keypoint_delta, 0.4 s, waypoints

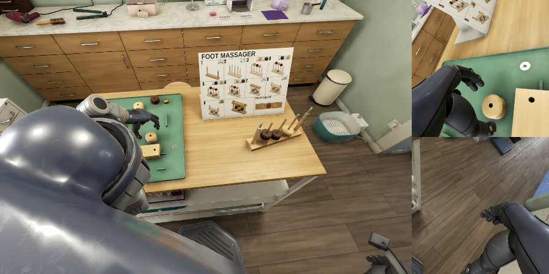R 410 558 -49, -19 98 -8, 91 21 35, 96, tips 15 -12 123, 21 106 124, 4 106 125, -13 107 122, -28 104 102. L -248 569 419, 0 100 0, -72 0 -70, 66, tips 15 -6 124, 24 -87 125, 6 -87 125, -10 -40 66, -21 -39 59. Base. Head 33 56. Camera 1497, 0 83 56, 100 0 0

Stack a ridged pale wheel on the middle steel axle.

R500500500500500500500500500 L501509499503501504497501497t500499500i500500500m500500500r500500500l499500500 B500500500 E500500
